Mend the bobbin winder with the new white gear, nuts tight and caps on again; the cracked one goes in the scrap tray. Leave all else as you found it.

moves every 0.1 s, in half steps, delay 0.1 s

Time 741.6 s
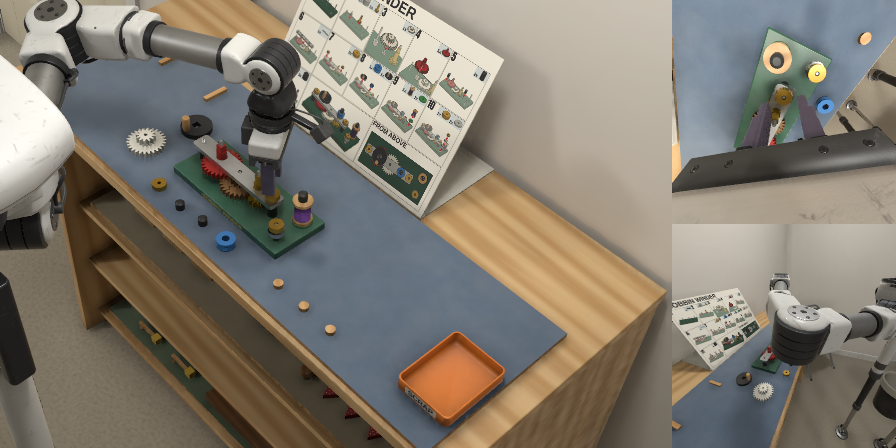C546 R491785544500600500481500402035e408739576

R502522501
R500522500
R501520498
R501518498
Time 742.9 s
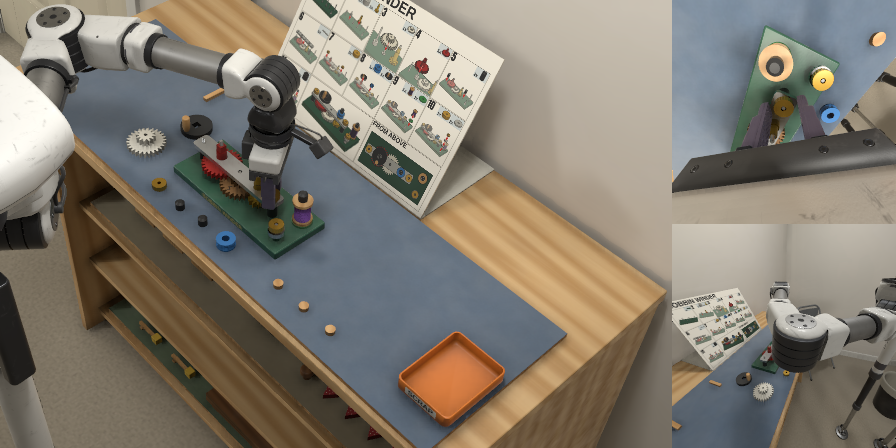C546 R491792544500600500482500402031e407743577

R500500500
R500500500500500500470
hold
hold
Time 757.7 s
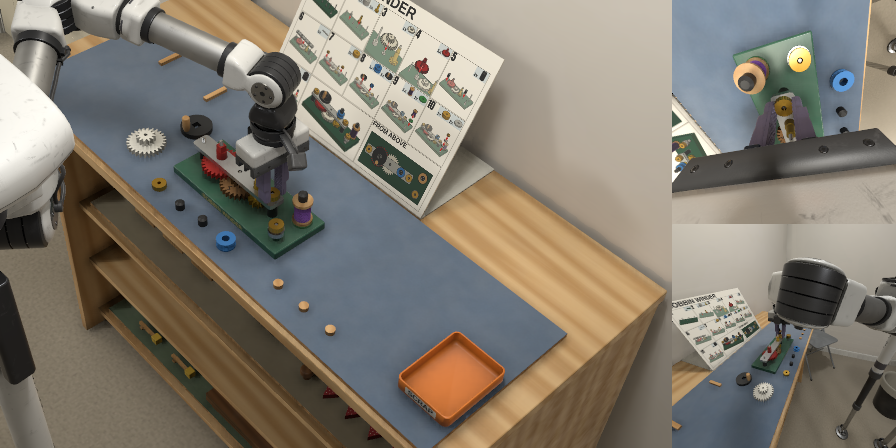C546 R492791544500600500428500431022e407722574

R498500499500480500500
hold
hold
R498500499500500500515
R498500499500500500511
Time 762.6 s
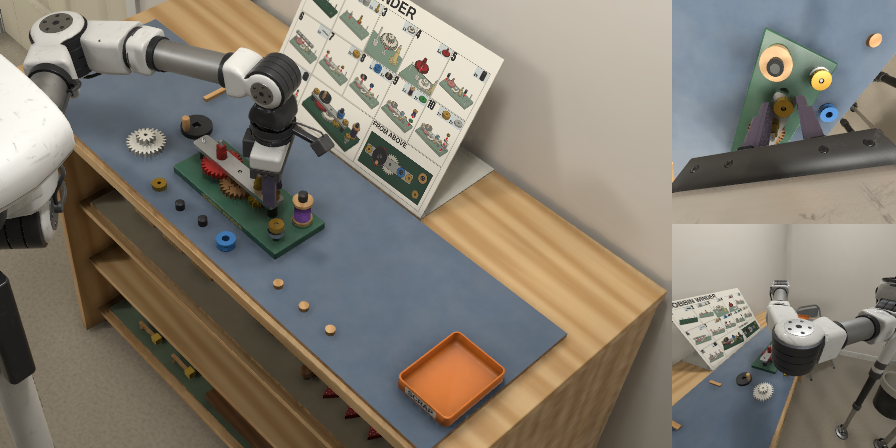C546 R492791544500600500481500402032e408746577

hold
hold
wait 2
R501500498500488500500
R501502498500474500500
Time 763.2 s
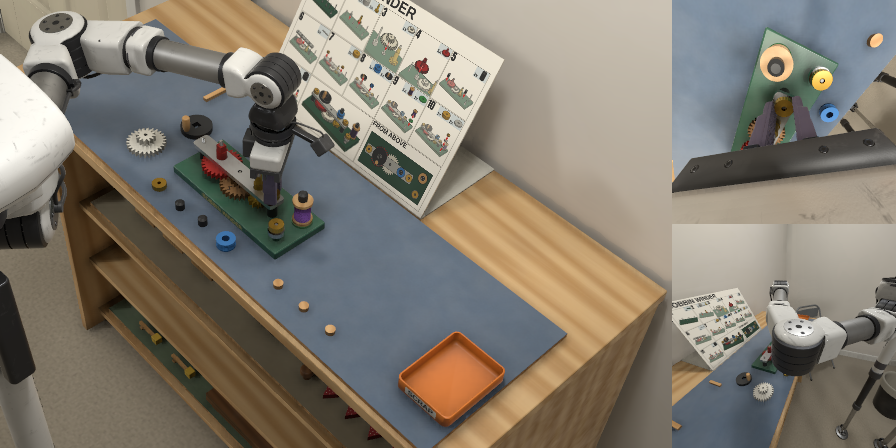C546 R492791544500600500482500402023e408746577

R500502500500462500500
R500502500500452500500
R500502500500442500500e500504500
R500502500500436500500
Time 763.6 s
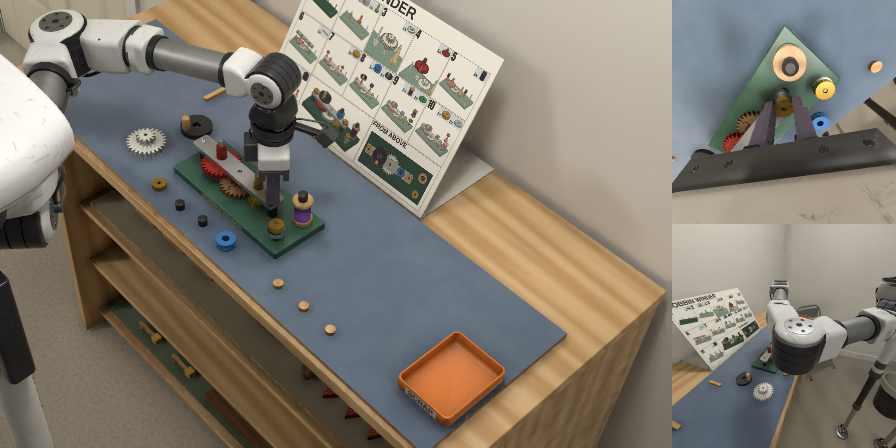C546 R492791544500600500513500401023e408745577

R500502500500428500500
R500502500500418500500
R500502500500412500500
R498502499500410500500
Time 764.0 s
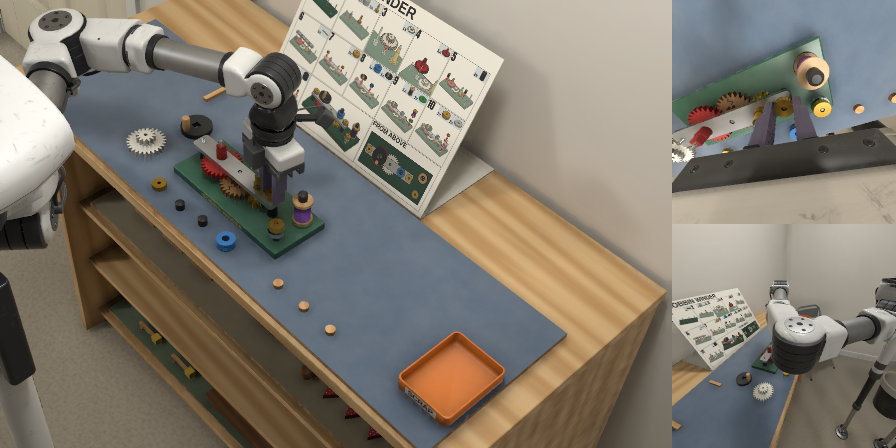C546 R492791544500600500563500422023e408744577

R498502499500410500500e497496500
R498502499500408500500
R498502499500408500500
R498502499500408500500
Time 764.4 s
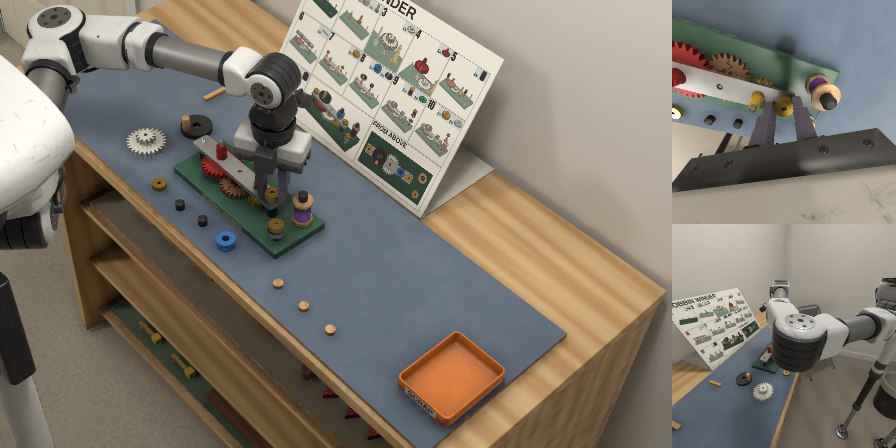C546 R492791544500600500598500478023e408743577

R498502499500408500500e500500500
R498502499500408500500
R498502499500410500500
R498502499500410500500
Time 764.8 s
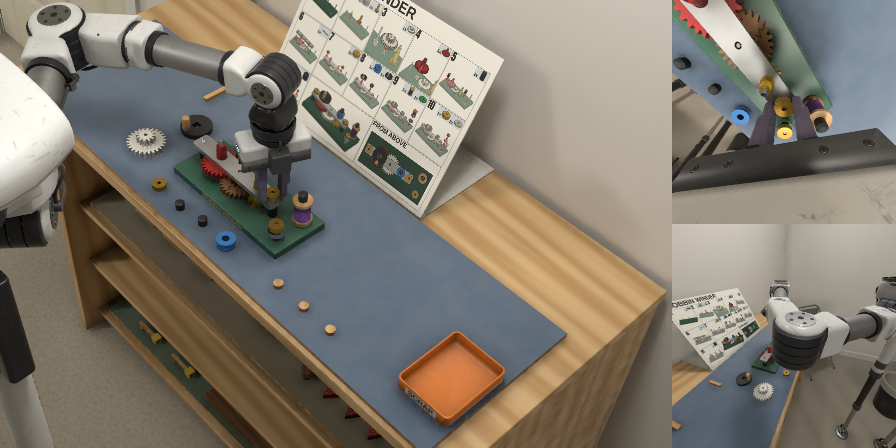C546 R492791544500600500590500543023e408742577

R498504499500408500500
R497504500500408500500
R499502502500408500500
R499502502500408500500
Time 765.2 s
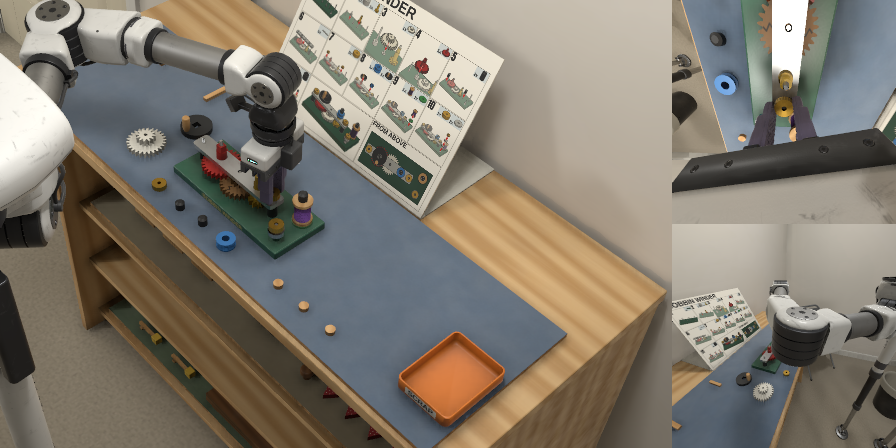C546 R491791544500600500544500590023e408739576

R500502500500408500500
R500502500500408500500e497496500
R500502500500408500500
R500502500500408500500
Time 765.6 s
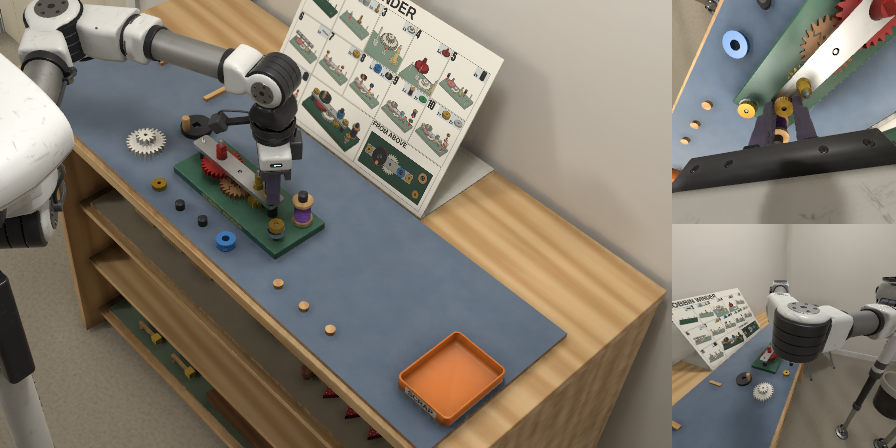C546 R491791544500600500478500598023e407737576

R500502500500408500500
R500502500500410500500
R500502500500410500500
R500502500500408500500
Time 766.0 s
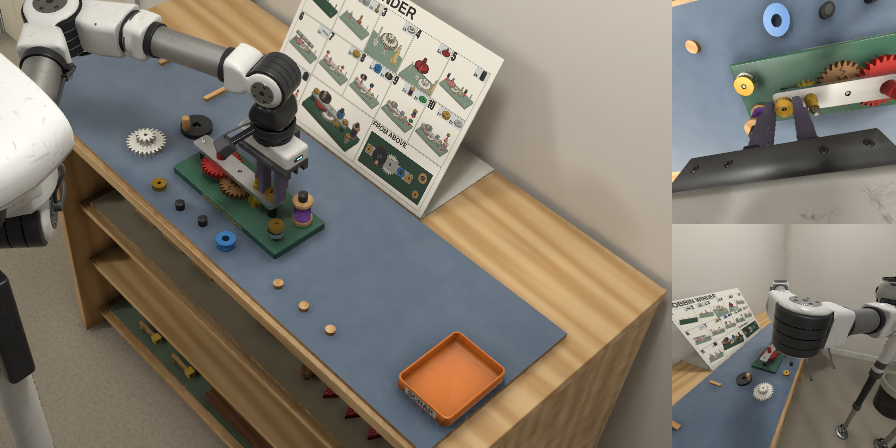C546 R491791544500600500422500563023e407735576

R500502500500408500500e498492499
R500502500500410500500
R500502500500410500500
R500502500500412500500
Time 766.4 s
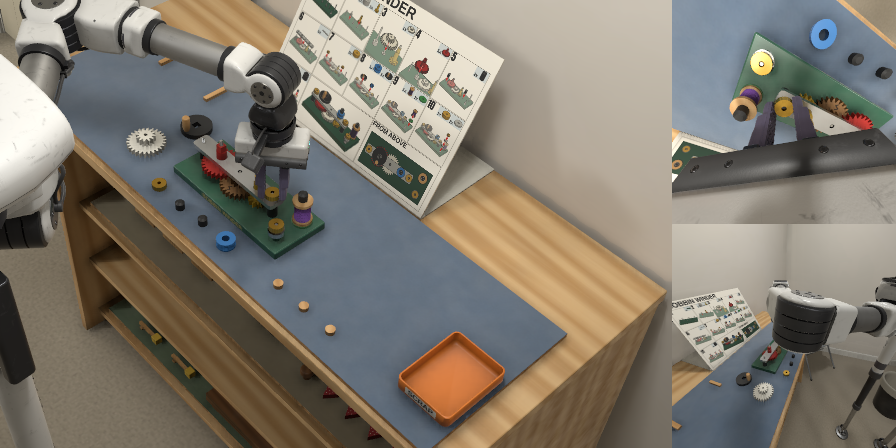C546 R492791544500600500400500501023e407732576

R500502500500420500500
R499502502500426500500
R499502502500436500500e498494499
R499502502500444500500
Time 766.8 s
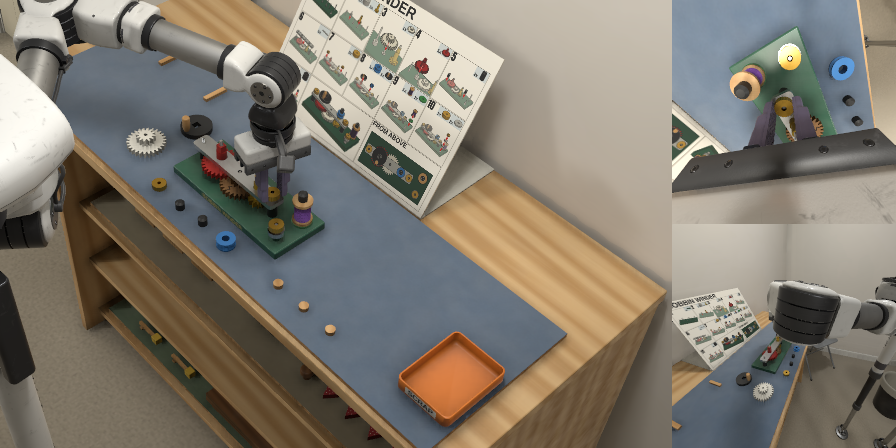C546 R492791544500600500416500446023e407729575

R499502502500452500500
R499502502500462500500
R499502502500478500500
hold
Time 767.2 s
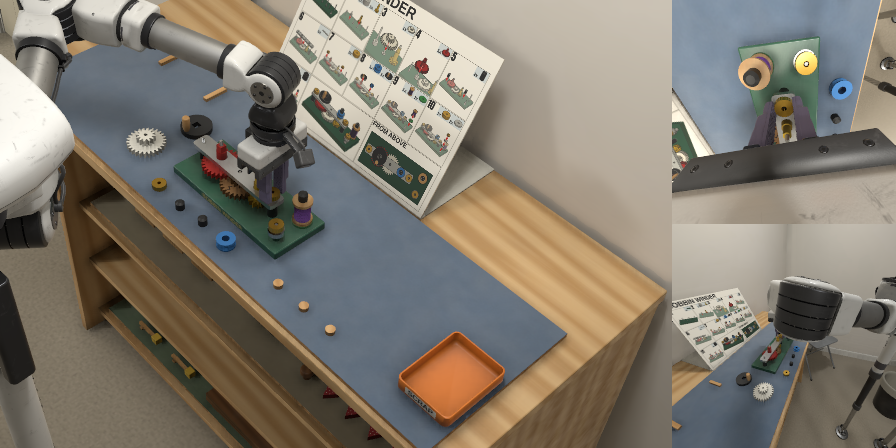C546 R492791544500600500437500423023e406727575

hold
R499502502500502500515
R499502502500502500510
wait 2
R499502502500500500500
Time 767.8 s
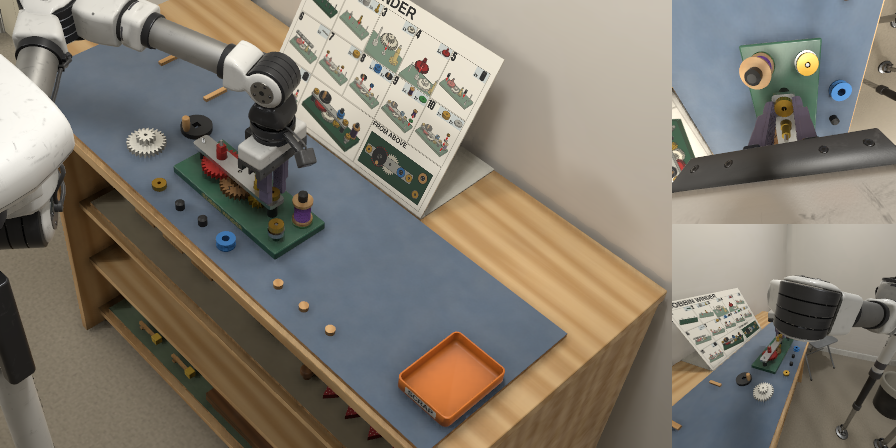C546 R492791544500600500438500422028e406727575

hold
R500498500500504500500
R502488501500518500500
R502478501500534500500
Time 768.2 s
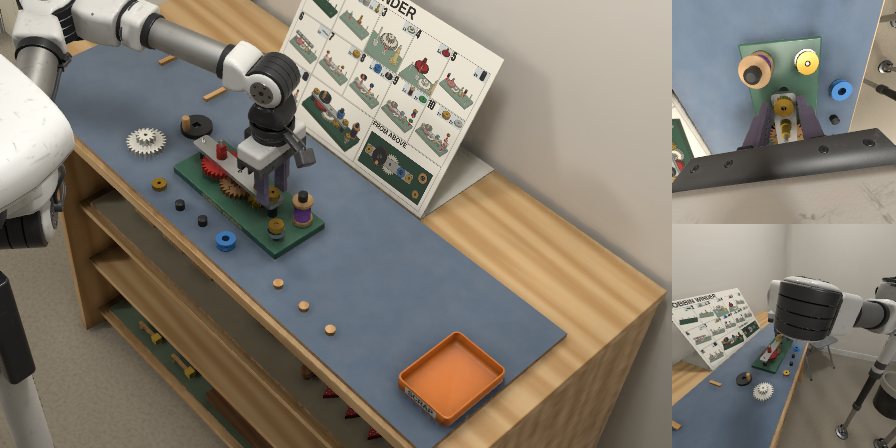C546 R491791544500600500437500422033e406727575

R502474501500552500500
R500478500502566501500e502508501
R501484498500580500500
R501490498500592500500
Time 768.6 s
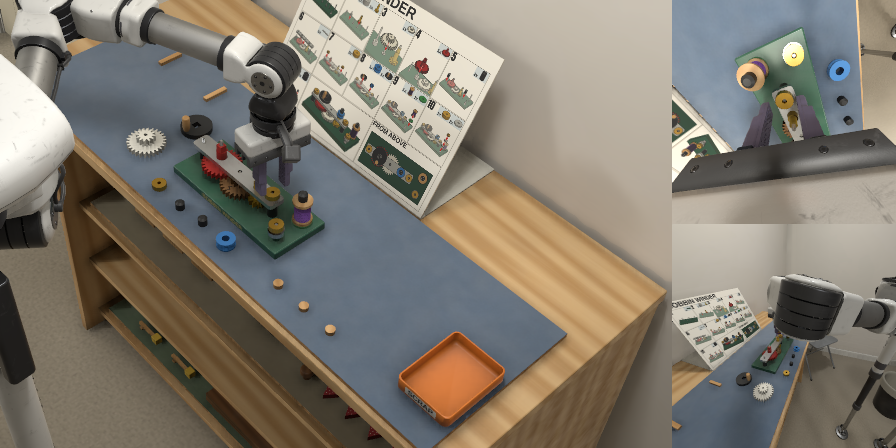C546 R492787544500600500414500449033e406727575

R501494498500602500500
R498498499500610500500
R500502500500612500500
R500502500500612500500
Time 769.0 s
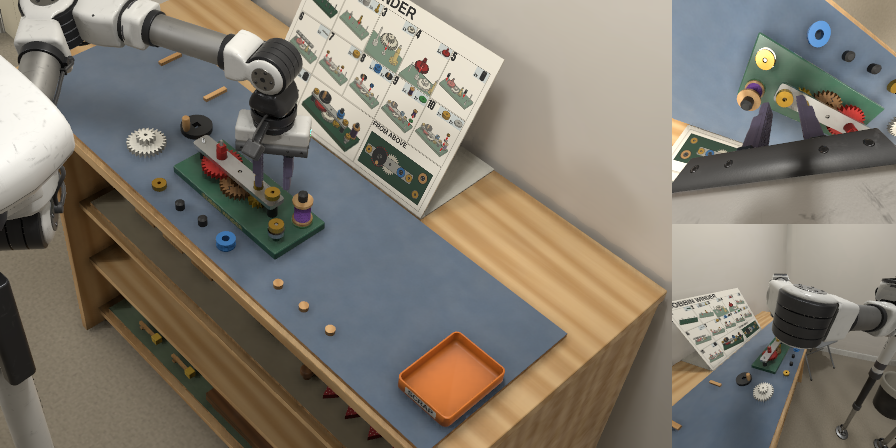C546 R492785544500600500402500520033e407731575

R500500500500612500500e505526504
R500498500500614500500
R500500500500614500500
R500502500500612500500
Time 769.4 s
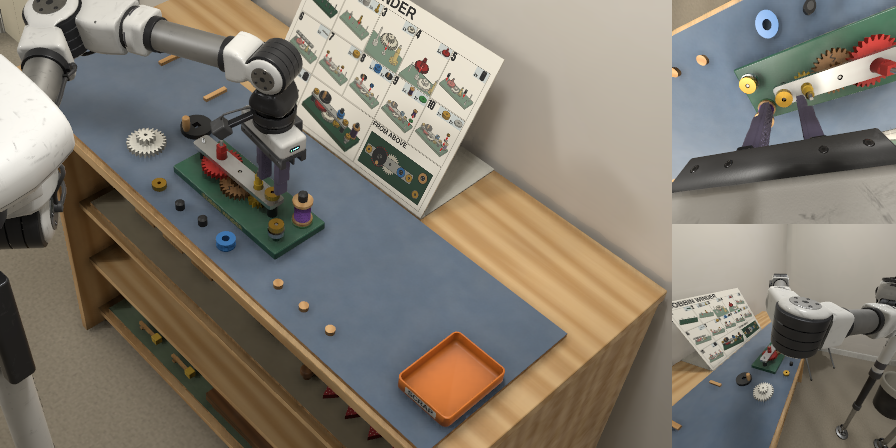C546 R492785544500600500449500586033e408736576

R498500499500612500500
R498500499500612500500e502522501
R500500500500612500500
R502500501500612500500e497496500
